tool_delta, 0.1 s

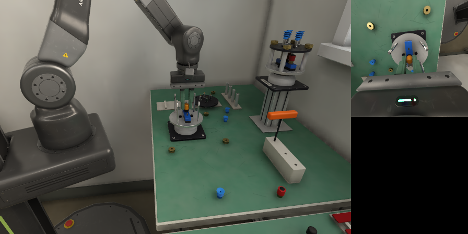R 37 332 644, 0 100 -1, -99 0 -10, 15. Base. Camera 1259, 0 51 86, 100 1 0

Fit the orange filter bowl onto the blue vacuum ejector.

R501501502500500500485 B500500500
